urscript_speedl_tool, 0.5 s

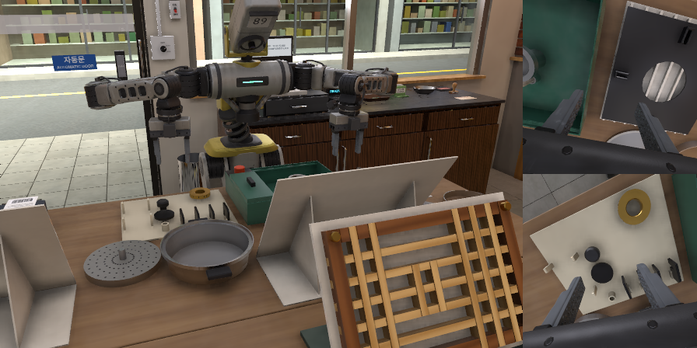R -260 406 1171, 0 100 0, 99 0 13, 70. L 269 424 1294, 0 100 0, 95 0 30, 69. Base. Camera 564, 0 36 93, 100 1 0

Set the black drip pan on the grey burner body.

speedl(in_tool([0.000, 0.000, 0.000, 0.00, 0.00, 0.00]), a=5) # right
rq_move(92) # right
speedl(in_tool([0.019, 0.195, 0.012, 0.00, 0.00, 0.00]), a=5) # left
rq_move(94) # left
set_base([0.000, 0.000, 0.000])
